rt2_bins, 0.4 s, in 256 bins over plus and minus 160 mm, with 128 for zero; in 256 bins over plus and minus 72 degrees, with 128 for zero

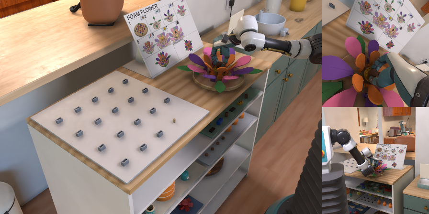R 447 -461 78, 1 1 -100, 57 -82 0, 23, tips 15 27 125, 24 64 125, 7 65 126, -10 42 56, -22 42 51. Base. Camera 796 781 774, -6 -80 -59, -100 8 -2

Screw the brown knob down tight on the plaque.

0 128 128 128 128 128 52 233 128 124 129 128 130 129 128 130 129 128 128 128 128 128 128 128 128 128
